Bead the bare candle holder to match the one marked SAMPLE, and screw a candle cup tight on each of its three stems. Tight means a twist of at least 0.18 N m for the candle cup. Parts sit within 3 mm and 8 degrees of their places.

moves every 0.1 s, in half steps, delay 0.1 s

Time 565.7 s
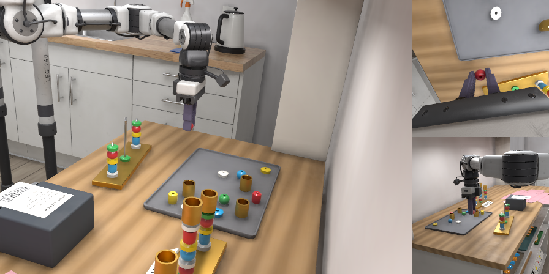C522 R492589476501600500477500403023e448531555

R419452460e500482500
R417454461498496501500
R417456461498494501500
R423458465501494502500
R430460468501496502500
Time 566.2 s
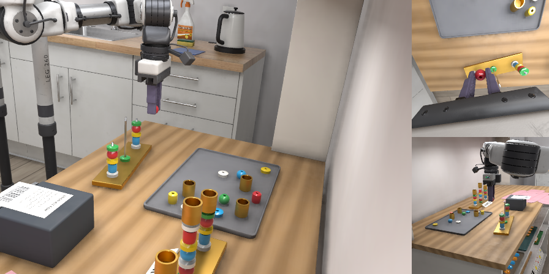C522 R470576466501600500482500402023e449525554

R441468471499496503500
R453476478498496501500
R469484485
R481490490500498500500
R492496493
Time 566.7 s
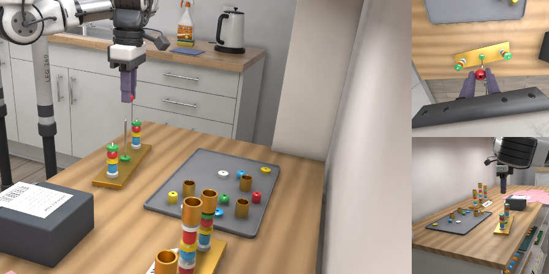C522 R459570461500600500485500401023e450520551

hold
hold
R498500501
hold
hold
hold
